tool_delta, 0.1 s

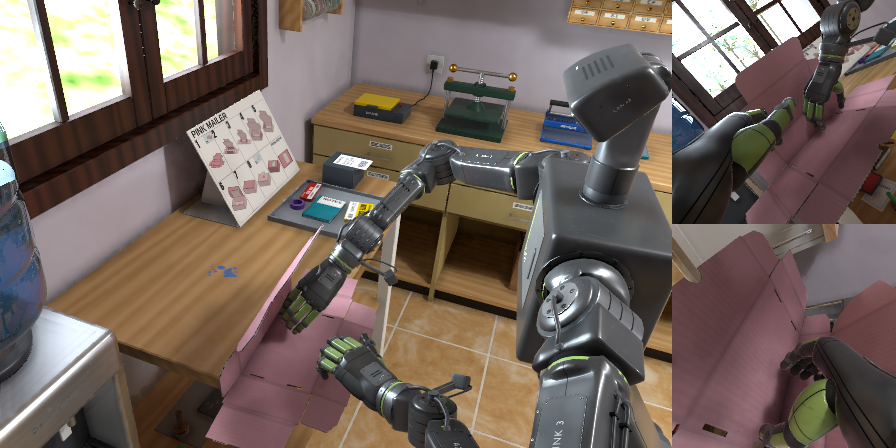R -30 785 909, -47 86 20, -40 -1 -92, 70, tips 16 5 124, 21 89 126, 4 89 125, -12 90 122, -27 91 109. L 54 718 667, -36 82 45, 51 58 -64, 0, tips 65 -95 80, 23 -80 105, 5 -84 111, -13 -79 106, -31 -69 91. Base. Camera 1644, 3 52 86, 100 -5 0

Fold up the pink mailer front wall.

R501505507497499496501t500500500m500500500r500500500l500502499 L500501500500500500501t500500500i501500501m500499500r500500500 B500500500
